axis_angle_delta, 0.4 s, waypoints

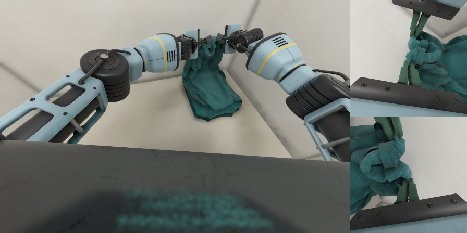R 832 -185 1070, 88 30 -37, 34 13 93, 4. L 794 -80 1070, 87 -42 -26, -34 -13 -93, 5. Base. Camera 141 5 1374, 53 4 -85, 7 -100 0

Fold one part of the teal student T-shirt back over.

right position: -2.4 -0.9 -2.2; rotation: -0.35 0.94 -0.01 9.4; gripper: 0.0
left position: -2.3 -0.8 -2.2; rotation: -0.33 0.94 -0.01 9.1; gripper: 0.0
base: 0.0 0.0 0.0
